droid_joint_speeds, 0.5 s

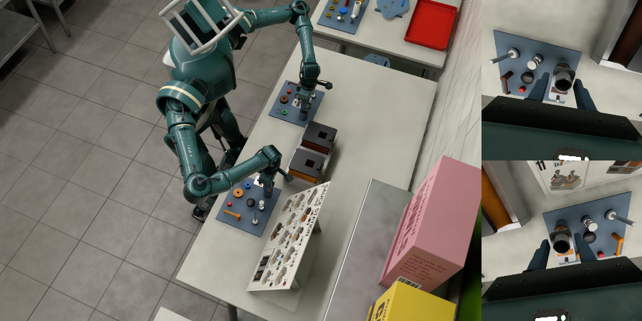R joints 77 55 -93 114 -102 81 60, 404 -225 113, 0 0 -100, 0 -100 0, 48. L joints 74 52 -89 114 -104 84 63, 402 207 115, 0 0 -100, 0 -100 0, 48. Torso joints 444. Base. Camera 664 -1018 1679, -22 46 -86, 91 41 -2

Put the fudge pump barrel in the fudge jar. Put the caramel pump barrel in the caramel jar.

[0.00, 0.00, 0.00, 0.00, 0.00, 0.00, 0.00, 0.96, 0.00, 0.00, 0.00, 0.00, 0.00, 0.00, 0.00, 0.97, 0.000, 0.000, 0.000, 0.000]
